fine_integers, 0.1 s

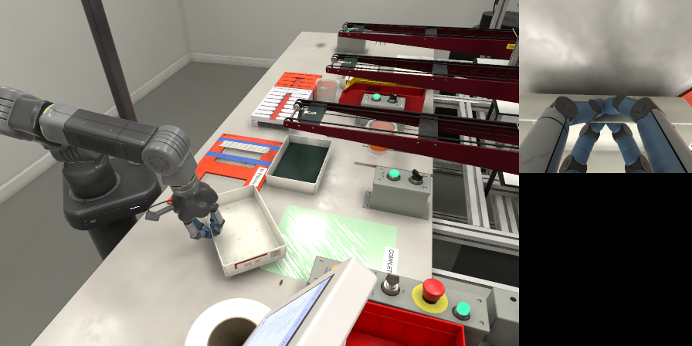R 504 259 55, 1 20 -98, -66 73 15, 1, tips 0 -8 145, 8 -1 145, -1 9 146, -8 1 146. Camera 1113 150 684, -73 29 -61, 41 91 -6
50394,25877,5517,-10787,28509,2867,128,0,-805,14509,794,-105,14537,-96,923,14579,-829,137,14590

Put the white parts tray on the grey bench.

50386,25875,6161,-10780,28488,2904,0,0,1831,12507,-2707,96,11437,15,-2883,11239,2958,-72,11204
